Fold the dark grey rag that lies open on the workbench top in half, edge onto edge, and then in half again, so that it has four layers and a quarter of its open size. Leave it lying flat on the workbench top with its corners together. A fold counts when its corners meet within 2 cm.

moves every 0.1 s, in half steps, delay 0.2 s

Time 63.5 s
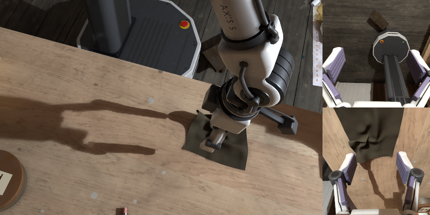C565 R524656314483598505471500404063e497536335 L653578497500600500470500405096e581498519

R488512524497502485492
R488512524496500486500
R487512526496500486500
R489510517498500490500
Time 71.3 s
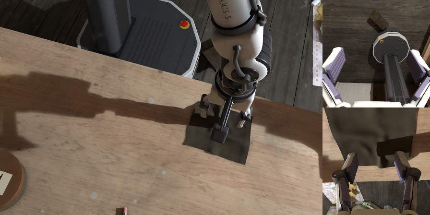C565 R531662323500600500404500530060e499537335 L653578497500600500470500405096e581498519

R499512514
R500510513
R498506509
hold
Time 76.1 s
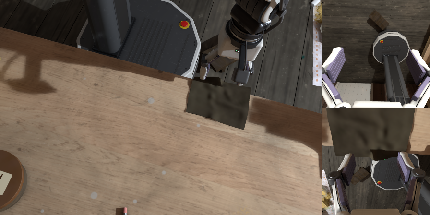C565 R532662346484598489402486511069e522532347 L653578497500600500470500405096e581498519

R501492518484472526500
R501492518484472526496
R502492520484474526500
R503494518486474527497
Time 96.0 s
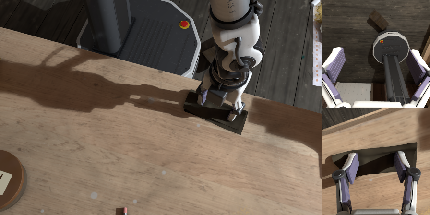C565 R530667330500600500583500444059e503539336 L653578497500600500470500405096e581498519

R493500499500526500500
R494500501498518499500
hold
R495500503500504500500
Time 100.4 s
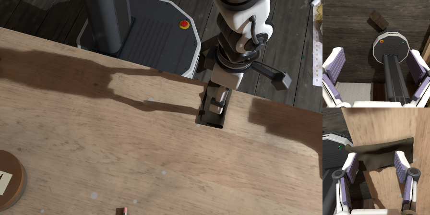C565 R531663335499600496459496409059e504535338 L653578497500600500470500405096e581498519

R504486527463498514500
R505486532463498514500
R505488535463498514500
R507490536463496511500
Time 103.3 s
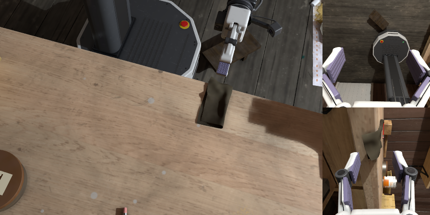C565 R535670358471509405497400492053e557587407 L653578497500600500470500405096e581498519

hold
hold
R493500492
R493502484
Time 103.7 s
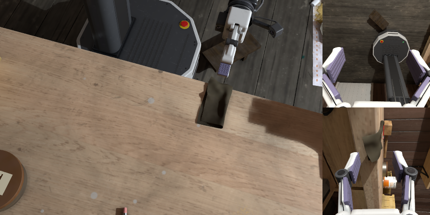C565 R536670358471509405497400491053e557587406 L653578497500600500470500405096e581498519

R490502477
R490502477
R491500480502500501500
R493498484
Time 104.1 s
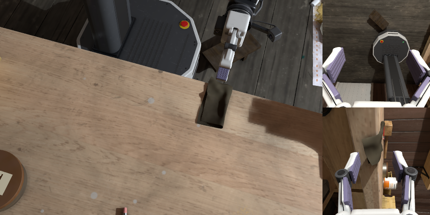C565 R535671354471509405497400492053e556587404 L653578497500600500470500405096e581498519

R494496485
R494498485
R494498485
R493500487
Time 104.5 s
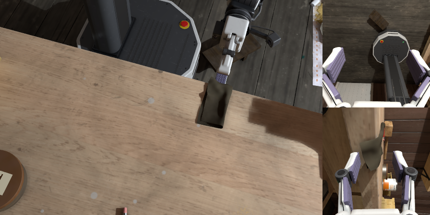C565 R534671351471509405498400491053e555587401 L653578497500600500470500405096e581498519

hold
hold
hold
R496494502498502499500
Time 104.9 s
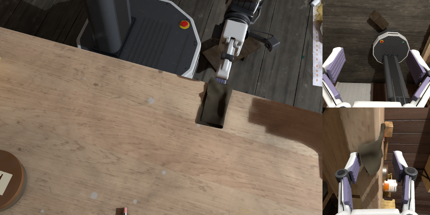C565 R533671348471509405498400491053e554587398 L653578497500600500470500405096e581498519

R493488502
R493486502
R497486503
R499490507
R501490508
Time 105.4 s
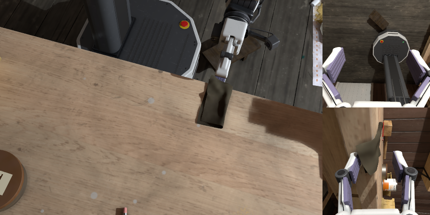C565 R532669349470509405497400491053e555586398 L653578497500600500470500405096e581498519

R500490510
R501488508
R499486507
R497486503
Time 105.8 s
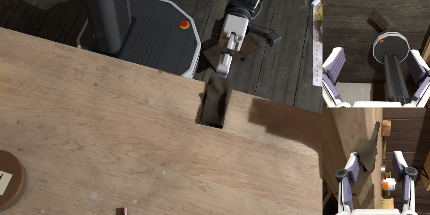C565 R533667350470509405497400491053e556584399 L653578497500600500470500405096e581498519

R497486500
R498488496
R498490493
R496494492
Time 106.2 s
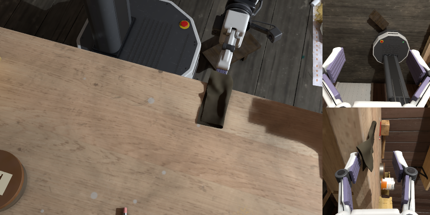C565 R533665351470509405497400491053e557582400 L653578497500600500470500405096e581498519

R496496492
R495496493
hold
hold
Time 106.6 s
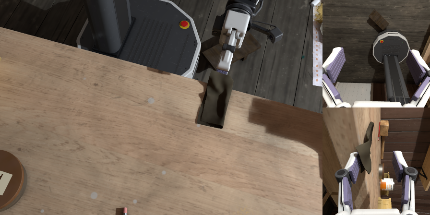C565 R533664349470509405497400491053e557581398 L653578497500600500470500405096e581498519

hold
hold
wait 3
R496500505498498499494
R498502509498498499488
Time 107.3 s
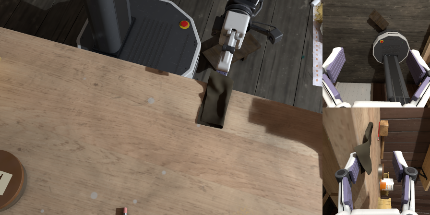C565 R532664349470509405497400492053e557581398 L653578497500600500470500405096e581498519

R500504510
R501506508500500500494
R499506507
R499506507500500500494
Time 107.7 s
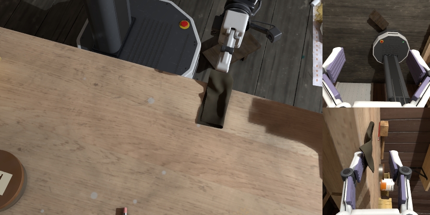C565 R532664350471508405497400492041e557582399 L653578497500600500470500405096e581498519

R499506507
R501506506500500500494
R499506504
R499506502500500500496
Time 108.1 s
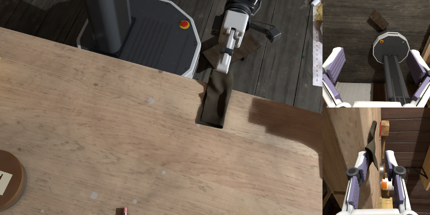C565 R533666351471508405497400492029e557583400 L653578497500600500470500405096e581498519

R499506502
R499506502
hold
hold
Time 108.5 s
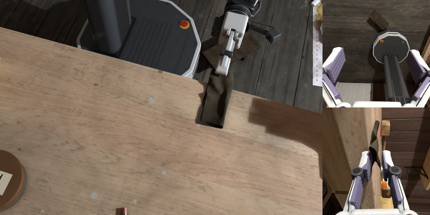C565 R533667352470508405497400492018e556585401 L653578497500600500470500405096e581498519

hold
R498500496
R496500492
R495500491
R496500492502500501491
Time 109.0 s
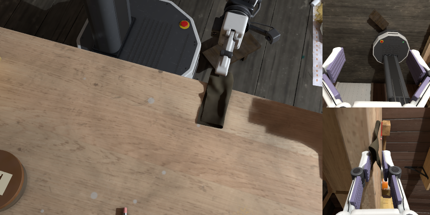C565 R533668352471508405497400492018e556585401 L653578497500600500470500405096e581498519

hold
R498500499500500500494
R497502500500500497495
R497502500
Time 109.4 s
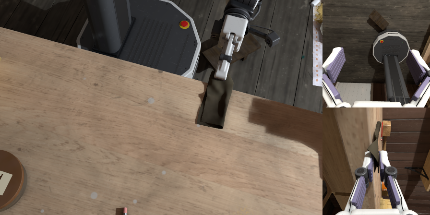C565 R533668350470509405498400491009e555585399 L653578497500600500470500405096e581498519

R497502500500500500500
hold
hold
hold
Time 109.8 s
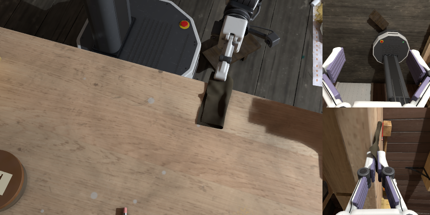C565 R533669350471509405497400492003e555586399 L653578497500600500470500405096e581498519

R499494502504502498500
R499492502508502496500
R500488500514500496500
R498486499517500495500
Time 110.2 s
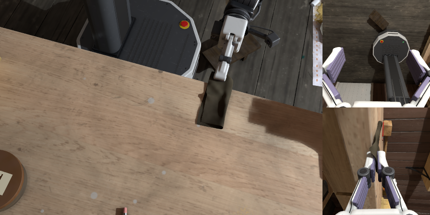C565 R533669350470510405497401490003e555585399 L653578497500600500470500405096e581498519

R498486499522500495500
R497486497523500493500
R498486496526500493500
R498486496527502491500
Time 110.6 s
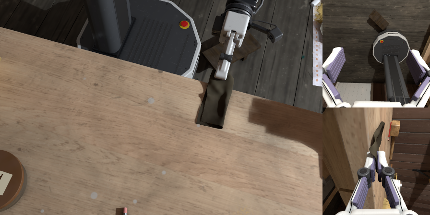C565 R533666350471523407493403478003e558577398 L653578497500600500470500405096e581498519

R497484495530502491500
R496482492533500491500
R495482491537500489500
R495482491540500488500
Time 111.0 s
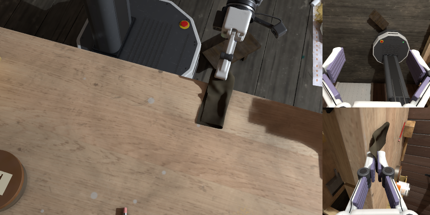C565 R532664348473542413488409460003e559565393 L653578497500600500470500405096e581498519

R495480491540502488500
R496480489539500490500
R496482486539500490500
R496484486540500488500
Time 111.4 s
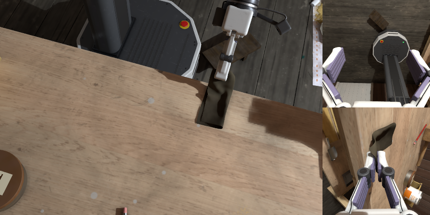C565 R532660346477565428481424438003e554549380 L653578497500600500470500405096e581498519

R493484487538502487500
R493486487538500487500
R494486485540500488500
R494488485540500488500
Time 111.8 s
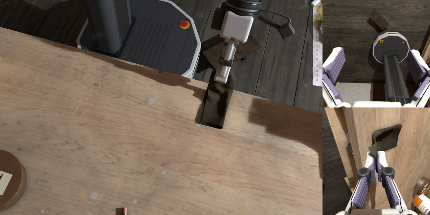C565 R531657344483583447475445420003e541536363 L653578497500600500470500405096e581498519

R493488487538500487500
R491490485537500489500
R493492484539500490500
R494494485540500488500
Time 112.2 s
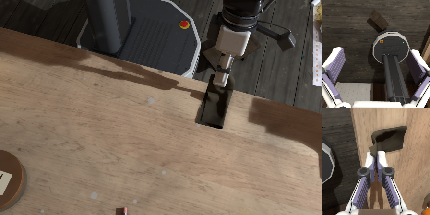C565 R530655340491595472472470409003e518529346 L653578497500600500470500405096e581498519

R494494485538500487500
R493494484537500489500
R493494484539500490500
R493496484540500488500
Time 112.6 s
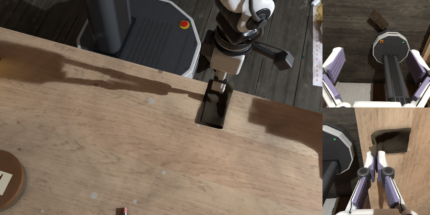C565 R529655337499600498470498405003e495530335 L653578496500600500470500405096e581498519

R491498485538500487500
R491500485538498487500
R493500487540498488500
R494500485540500488500
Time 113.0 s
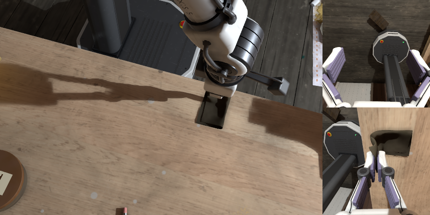C565 R528655333507597524470525408003e482535332 L653578497500600500470500405096e581498519

R496502486538500487500
R494504488538500487500
R496504489538500487500
R496504489536500488500
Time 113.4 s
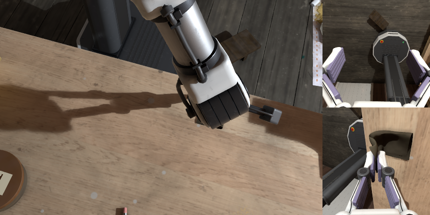C565 R526656329514586549474551418003e485541331 L653578497500600500470500405096e581498519

R498504490532500489500
R496504492529502490500
R497504495525502492500
R496504499521500493500
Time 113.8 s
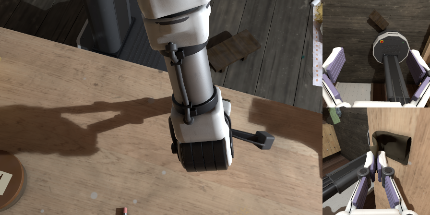C565 R526657326520571567479570432003e495553333 L653578496500600500470500405096e581498519

R497502503512500497500
hold
hold
R497496503
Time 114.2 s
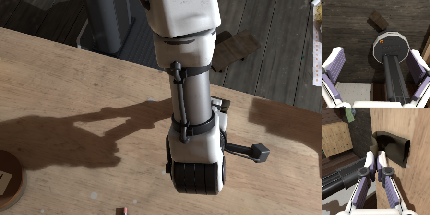C565 R526658325523562575481579441003e500565335 L653578496500600500470500405096e581498520

hold
R497498500501500498500
R494502498
R494504495501500498500
R494504495
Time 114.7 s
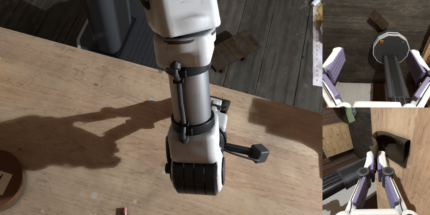C565 R526658325523561575481579441003e500565335 L653578497500600500470500405096e581498519

R493504497501500498500
R493504497
R494506498
R497508497
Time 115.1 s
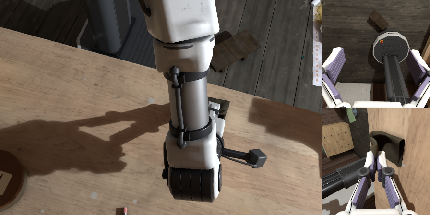C565 R525660324523561576482580442003e500569336 L653578496500600500470500405096e581498519

R497508497
R496508499
R496508499
R496508499
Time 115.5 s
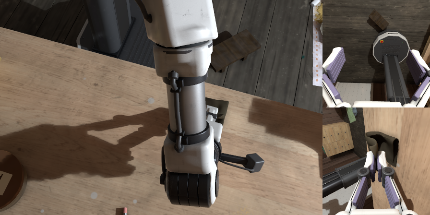C565 R524662322524560576482580442003e500574337 L653578497500600500470500405096e581498520

R494506501
R496502502
hold
hold
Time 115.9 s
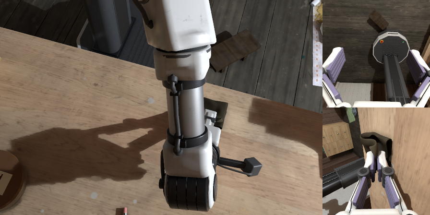C565 R524664321523560576482580442003e500578338 L653578497500600500470500405096e581498519

R499496504
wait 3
R498494506
hold
hold
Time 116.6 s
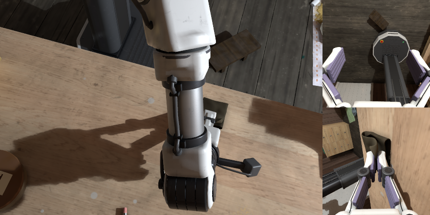C565 R524664321524560576482580442003e500578338 L653578497500600500470500405096e581498519

hold
R501492506501502498510
R504488508500502500515
R504488508497500500500
R502488507490500502505
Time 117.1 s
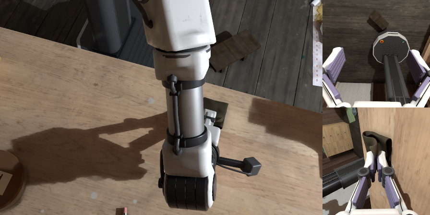C565 R524664322524560576482580443004e500577338 L653578497500600500470500405096e581498519

R501492506481500505500
R499494507473500509500
R497494503467500509500
R497494500466498511500
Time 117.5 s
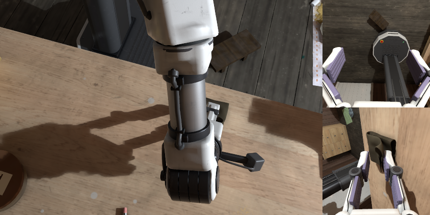C565 R525662322524565572481576438022e500569336 L653578496500600500470500405096e581498519

R495494493470498509500
R494494488477500507500
R494492482483500505500
R492490478486500504500
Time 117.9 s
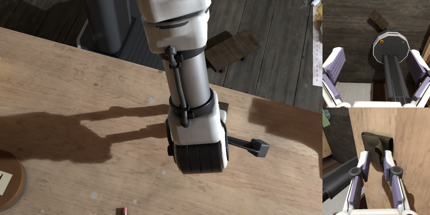C565 R524662322518580557476560423022e495554333 L653578497500600500470500405096e581498519

R493482479489500504500
R493476487489500504500
R492472494486500504500
R496472502483500505500
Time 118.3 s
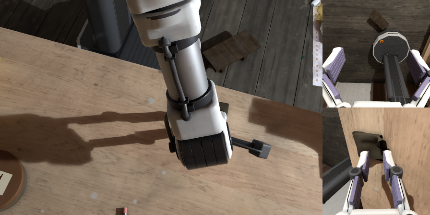C565 R523660318516586549474551418022e491549332 L653578496500600500470500405096e581498519

R499480504
hold
hold
hold
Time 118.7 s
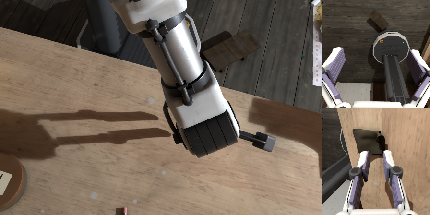C565 R523656317514590541473543414022e484543331 L653578497500600500470500405096e581498520

R509498515490500502504
R520496526479500507508
R527496534474500507500
R526496531474500507503
